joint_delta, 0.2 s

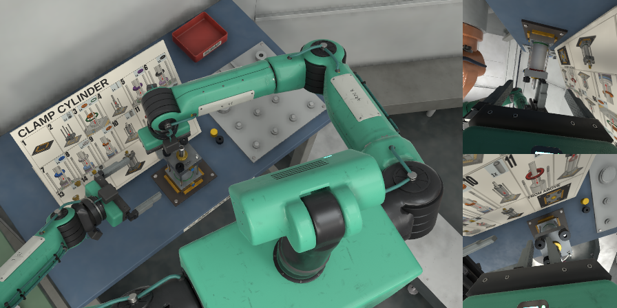R joints 71 13 -86 99 -109 92 83, 501 48 148, 0 1 -100, 3 -100 -1, 27. L joints 44 64 -84 114 -5 21 55, 463 134 138, 26 -94 -21, 96 26 0, 110. Torso joints 762. Base. Camera -90 230 1436, 36 -22 -91, -46 -89 4

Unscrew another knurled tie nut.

R500499500499502500496487 B500500500
